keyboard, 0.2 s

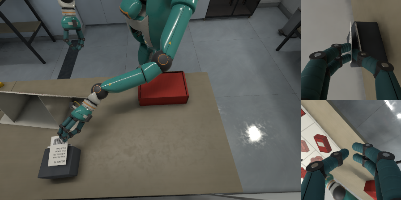R -422 522 655, -8 88 -46, 63 41 66, 6, tips 0 -12 145, 12 11 147, -12 11 147. L -372 586 181, -57 28 -77, 17 96 22, 0, tips 0 8 144, 12 -6 145, -12 -5 146. Base. Camera 1491, -3 86 51, 100 4 0

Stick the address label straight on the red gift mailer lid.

L> d3 r6 w1
